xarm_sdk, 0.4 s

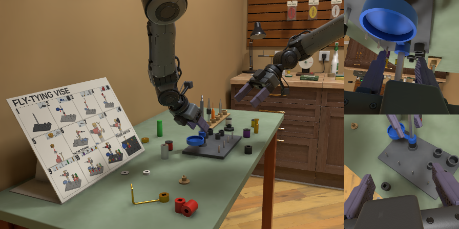R 153 -257 174, 61 46 -64, 60 -80 0, 94. L 309 -179 89, -35 -63 -69, 87 -49 0, 48. Base. Camera 58 954 424, 29 -93 -24, -96 -29 -3
right.set_servo_cartesian([153.3, -256.7, 173.9, -179.9, -50.2, 36.9])
right.set_gripper_position(850)
left.set_servo_cartesian([308.5, -178.7, 89.3, 179.9, 46.1, 60.9])
left.set_gripper_position(436)
base.move(0.0, 0.0, 0.0)

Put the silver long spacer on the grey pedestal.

right.set_servo_cartesian([153.2, -256.9, 173.9, -179.9, -50.2, 36.9])
left.set_servo_cartesian([333.9, -141.2, 108.8, 180.3, 46.2, 71.7])
base.move(0.0, 0.2, 0.0)
